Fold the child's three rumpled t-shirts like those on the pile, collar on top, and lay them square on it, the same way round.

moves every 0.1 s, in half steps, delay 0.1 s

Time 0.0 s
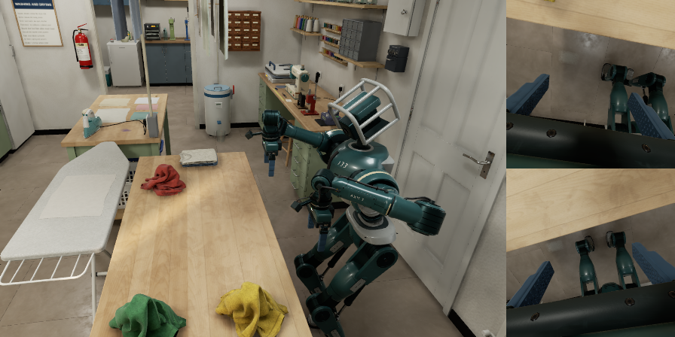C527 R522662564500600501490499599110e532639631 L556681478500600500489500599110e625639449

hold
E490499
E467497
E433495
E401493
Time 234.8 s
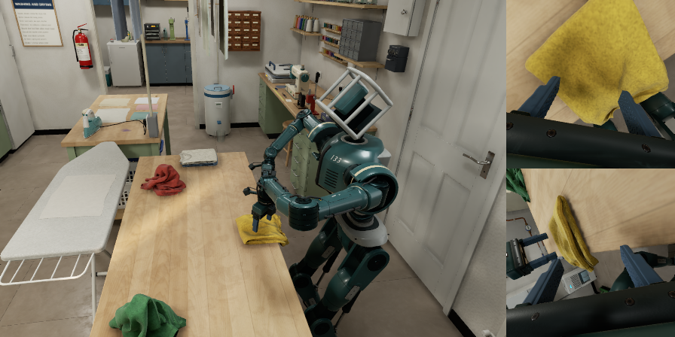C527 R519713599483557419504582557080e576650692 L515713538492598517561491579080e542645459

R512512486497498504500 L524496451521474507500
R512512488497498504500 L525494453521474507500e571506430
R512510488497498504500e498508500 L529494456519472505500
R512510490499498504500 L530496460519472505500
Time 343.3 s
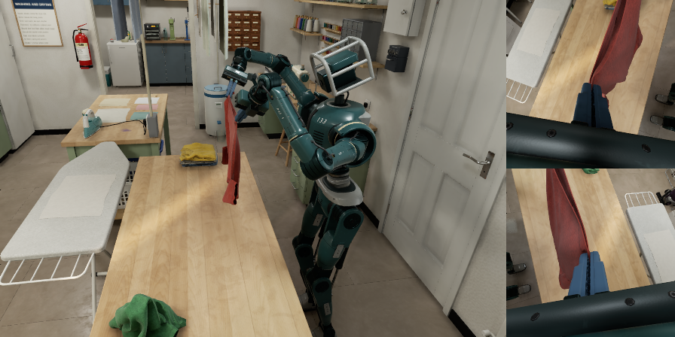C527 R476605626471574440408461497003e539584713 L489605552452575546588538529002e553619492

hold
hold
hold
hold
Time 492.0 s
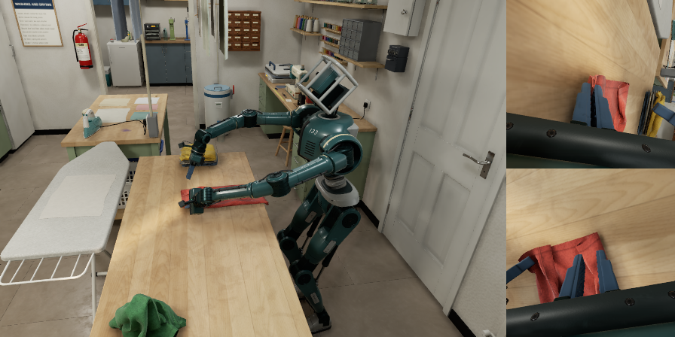C527 R426708627468591473483522596018e499651692 L429723586447562559489427567003e530667544

R500500512493500495500e500502512
hold
R498494502
hold
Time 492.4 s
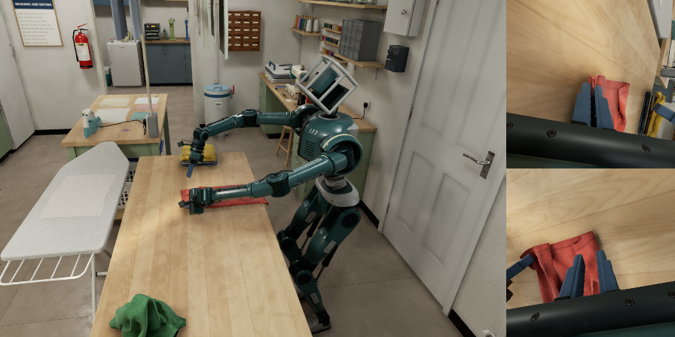C527 R426708629471591469483527595018e500651694 L429723585447562558489427567003e530667543

hold
hold
R498504498500500500509
R497508495
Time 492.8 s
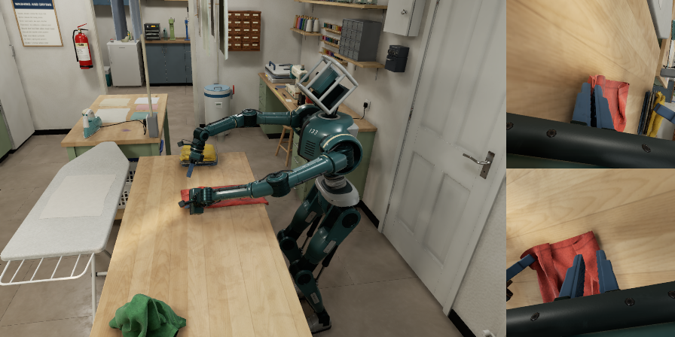C527 R426708629471591469483527595018e500651694 L429723586447562559489427567003e530667543

R495516491500500498500
R494524489
R492534485501500496500
R492540485501498496500
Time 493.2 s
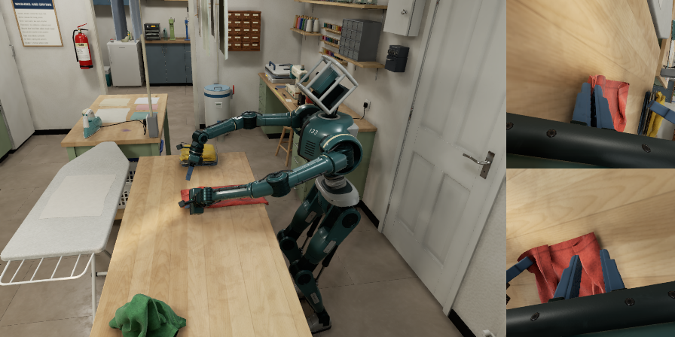C527 R425712627472591469484527595027e499653690 L429723586447562558489427567003e530667543

R494544485
R496546489502500498500
R499540492504500499500
R503532494506500501500
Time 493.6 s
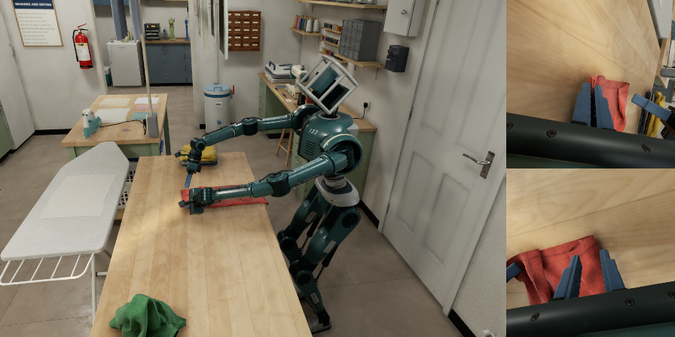C527 R424721624475592470483526595027e500659682 L429723586447562558489427567003e530667543

R501520496
R500512498
R498506500
hold
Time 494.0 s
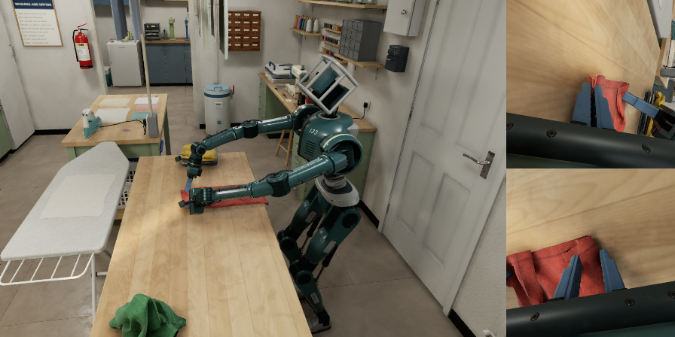C527 R425725623474593472483524596027e501661679 L429723586447562559489427567003e530667543

hold
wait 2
R500502500
hold
R498504498
